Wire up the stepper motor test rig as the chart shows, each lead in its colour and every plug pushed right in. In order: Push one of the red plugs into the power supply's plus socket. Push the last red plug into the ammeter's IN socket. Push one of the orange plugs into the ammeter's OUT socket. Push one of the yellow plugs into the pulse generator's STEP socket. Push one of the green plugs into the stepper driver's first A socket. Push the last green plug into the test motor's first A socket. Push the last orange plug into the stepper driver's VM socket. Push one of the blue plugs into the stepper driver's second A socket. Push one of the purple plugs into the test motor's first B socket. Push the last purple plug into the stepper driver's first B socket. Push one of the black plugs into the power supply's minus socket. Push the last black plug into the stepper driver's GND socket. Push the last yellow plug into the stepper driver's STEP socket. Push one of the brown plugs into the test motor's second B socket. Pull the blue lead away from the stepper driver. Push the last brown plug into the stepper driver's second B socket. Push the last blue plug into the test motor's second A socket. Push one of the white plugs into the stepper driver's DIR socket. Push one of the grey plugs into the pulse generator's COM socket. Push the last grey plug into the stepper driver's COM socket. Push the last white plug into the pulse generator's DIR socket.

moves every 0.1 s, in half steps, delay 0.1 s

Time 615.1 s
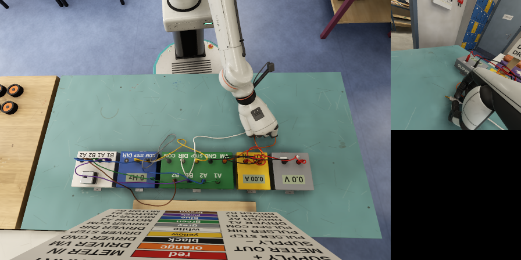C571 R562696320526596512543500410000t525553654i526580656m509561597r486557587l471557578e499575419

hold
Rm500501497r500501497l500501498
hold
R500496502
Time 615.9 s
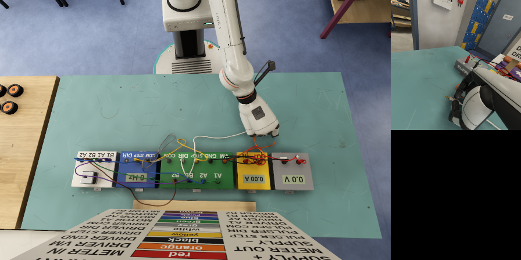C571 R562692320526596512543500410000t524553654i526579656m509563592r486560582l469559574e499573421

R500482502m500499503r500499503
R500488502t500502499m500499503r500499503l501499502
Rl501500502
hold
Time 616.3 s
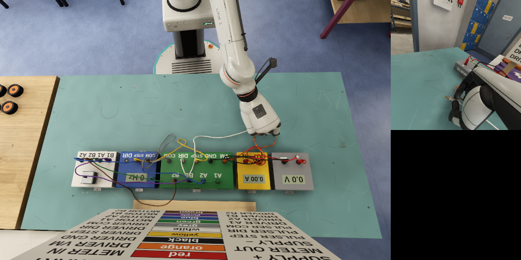C571 R563690320526596513543500410000t524553654i526578657m509562595r486559585l470557577e499572421

hold
R496480501498500500500t501504498i501496498
R493462503496500499500t501505498i501495498m500501497r500501497l500501497
R489442504492496499500r500501496
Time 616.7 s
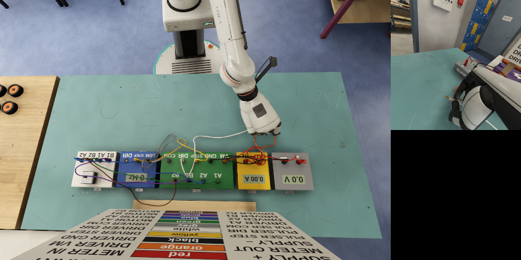C571 R562686320527596511543498410000t525553654i526578657m509562595r486559585l470558577e498570423

R485432506490492498500m500501496l500501497
R479416503488488500500t501506498i501494497m500501497r499501497l500501498
R473406504484486501500t501507497i501493496l500501498
R469404503481484503500t501508496r500501498
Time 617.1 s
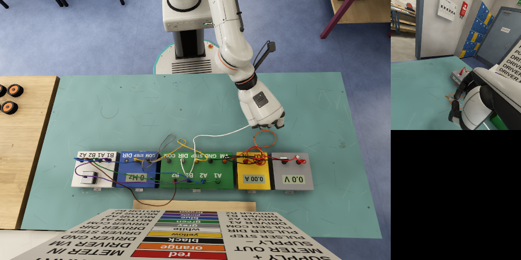C571 R558669320526596503550489414000t525553655i526578657m509564590r485560580l469559573e493563432

R465408504481482503500t501509495i502491495m500500499r500501499
R461414504481480503500t501510495i502490494
R459416503479480505500t501511495
R461422504479482505500
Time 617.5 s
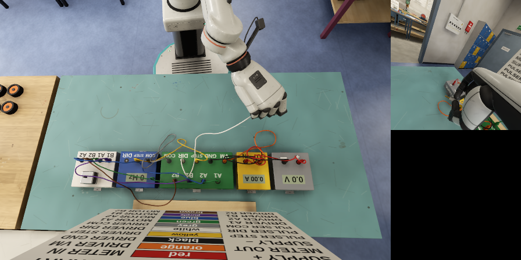C571 R550650320523597490562477425000t525554654i526578657m509564589r486561580l469560572e488557441

R461426504479482505500
R459430503479482507500
R457432503479482507500
R453434502479482507500
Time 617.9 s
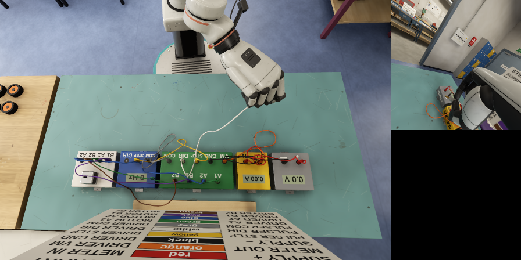C571 R541634319521595476573468439000t525554654i526578657m509564589r486561580l469560572e484553449

R451440502479484507500
R449444502478484509500
R449448504478484509500
R445448501478486509500
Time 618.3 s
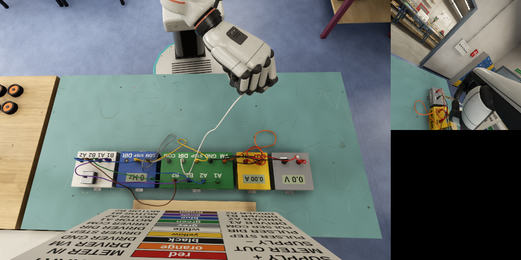C571 R530621318519590462582464455000t525554654i526578657m509564589r486561580l469560572e480551455

R443450501476486510500
R441456502476488510500
R439458504476488510500
R437460502478488512500
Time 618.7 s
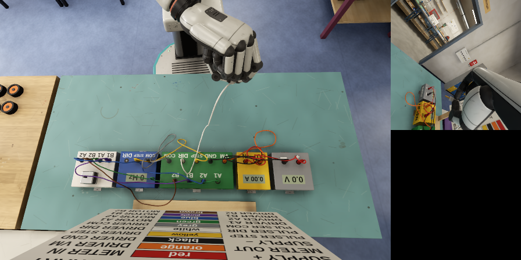C571 R517610318517583447588463471000t525554654i526578657m509564589r486561580l469560572e478550459

R435462499478490512500
R433468499476490512500
R429472498476490512500
R425476498477490514500
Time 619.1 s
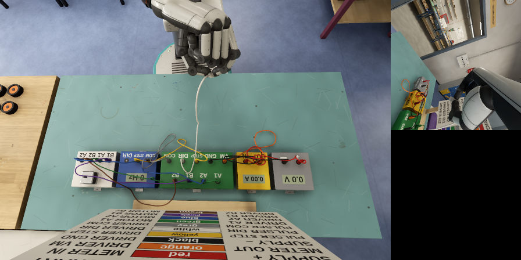C571 R502602317515573433593467485000t525554654i526578657m509564589r486561580l469560572e476549462

R422480495477492514500
R418488494475492514500
R414494494475492514500
R412502491477494514500
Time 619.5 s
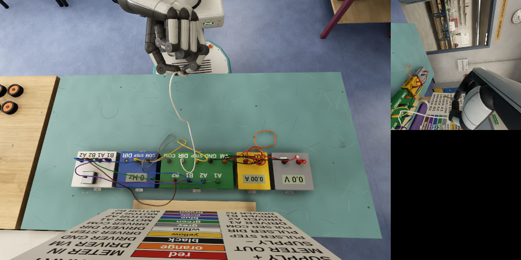C571 R485599315513561421597476497000t525554654i526578657m509564589r486561580l469560572e473550461

R409510487477494516500
R413520485479494515500
R416528484480494513500
R416536480480494513500
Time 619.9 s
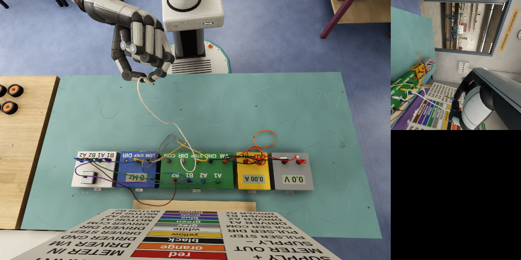C571 R465602311512547413599487506000t525554654i526578657m509564589r486561580l469560572e467552455

R417544478482494511500
R422554479484494510500
R430562480485496508500
R437566479485496508500t501509496i502491495
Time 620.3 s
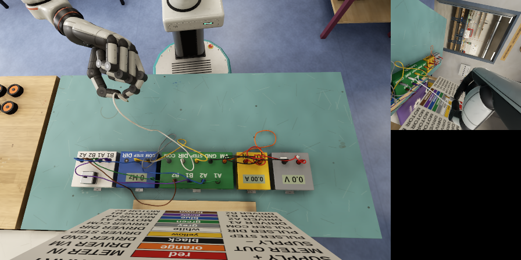C571 R448613305513536408599495512000t525554654i526578657m509564589r486561580l469560572e457558444

R443568478487494506500t501508496i502492496
R447574475487494504500t500504498i501496498m500501499r500501499
R452580472489496504500
R461582469491498503500
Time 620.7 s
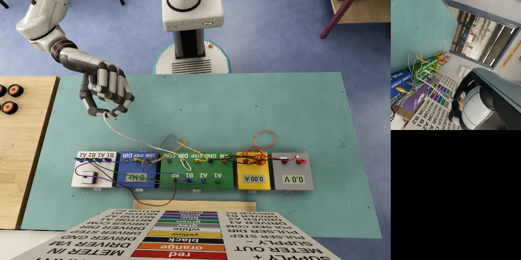C571 R436629299517528405598500518000t525554654i527578657m509564588r486561579l469560572e446568433

R469580468496498501500i500495497
R475582467500500498500
R479582466502500498500t500506497
R488580465502500498500i501493497m500500501
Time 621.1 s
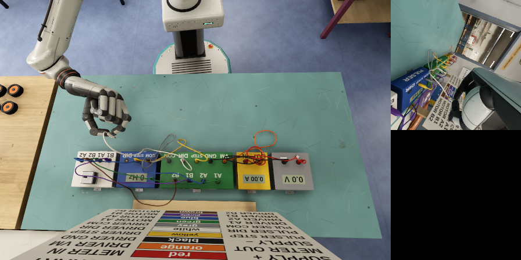C571 R430648291519527406598500520000t524553654i526578657m509565588r486561579l469560572e438582422

R496580465502500498500t501508496i502492496
R503568470502500500500t501509496i502491495
R504552474500500502500t501510495i502490494
R505534481t501511495
